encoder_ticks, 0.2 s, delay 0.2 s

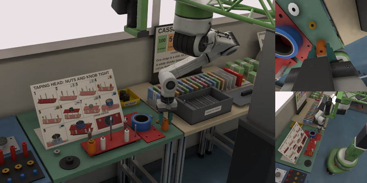R joints 75 78 -138 128 -133 64 -89, 516 -61 48, 0 0 -100, -38 -92 0, 35. Torso joints 563. Base. Camera -572 830 931, 74 -49 -46, -54 -84 4
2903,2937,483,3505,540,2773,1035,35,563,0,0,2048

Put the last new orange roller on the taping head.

2857,2903,571,3593,569,2908,1162,0,563,0,0,2048
